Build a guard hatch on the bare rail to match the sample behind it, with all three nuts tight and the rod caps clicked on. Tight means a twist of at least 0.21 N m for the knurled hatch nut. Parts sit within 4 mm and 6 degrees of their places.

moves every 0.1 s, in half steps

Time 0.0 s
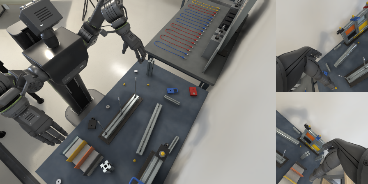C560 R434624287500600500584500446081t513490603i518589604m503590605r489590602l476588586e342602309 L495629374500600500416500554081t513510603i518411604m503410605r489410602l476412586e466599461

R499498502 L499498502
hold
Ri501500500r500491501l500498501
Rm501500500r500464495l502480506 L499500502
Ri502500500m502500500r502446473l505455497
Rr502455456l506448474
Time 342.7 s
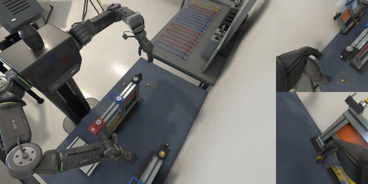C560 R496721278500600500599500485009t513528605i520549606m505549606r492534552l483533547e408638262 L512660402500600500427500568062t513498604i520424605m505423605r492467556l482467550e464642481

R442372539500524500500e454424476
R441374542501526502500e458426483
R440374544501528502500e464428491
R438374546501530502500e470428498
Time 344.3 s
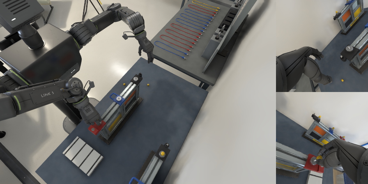C560 R456668310499600501566501425009t513528605i520549606m505549606r492534551l482534546e398584279 L512660402500600500427500568062t513498604i520424605m505423605r492467556l482467550e464642481

hold
hold
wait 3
R498508499504500499500
R497514497508500500500
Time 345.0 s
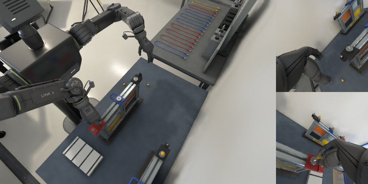C560 R456668310499600501566501425009t513528605i520549606m505549606r492534551l482534546e398584279 L512660402500600500427500568062t513498604i520424605m505423605r492467556l482467550e464642481

R497516497
R497514497
R498512499502500499500
R498510501
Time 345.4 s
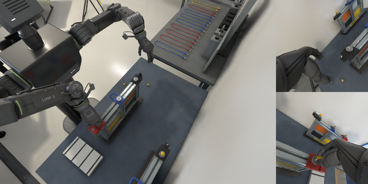C560 R456671310499600504566504425009t513528605i520549606m505549606r492534551l482534546e398586277 L512660402500600500427500568062t513498604i520424605m505423605r492467556l482467550e464642481

hold
hold
hold
hold
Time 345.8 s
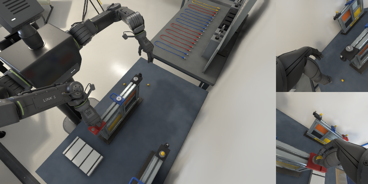C560 R456672310499600505566504425009t513528605i520549606m505549606r492534551l482534546e399586277 L512660402500600500427500568062t513498604i520424605m505423605r492467556l482467550e464642481

hold
R498502499t500511496i499495498m500495497r500501499
R498506499t501515495i499493498m500493497r500501498l500501498
R498510499t501516495
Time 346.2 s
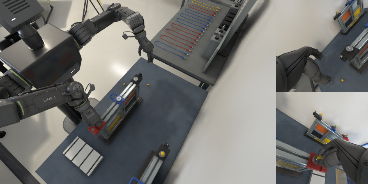C560 R456672310499600505566504425008t513529605i520549605m505549605r492535550l482534545e399587276 L512660402500600500427500568062t513498604i520424605m505423605r492467556l482467550e464642481

R498512499i499493498r500500498
R498512499r499501498l500500499
R498514499
R498514499
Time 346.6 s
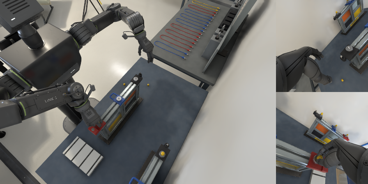C560 R456674310499600504566504425006t512529605i520548605m506548605r491536548l482535544e400587276 L512660402500600500427500568062t513498604i520424605m505423605r492467556l482467550e464642481

R498510499
R498504499
R498498499
R498492499
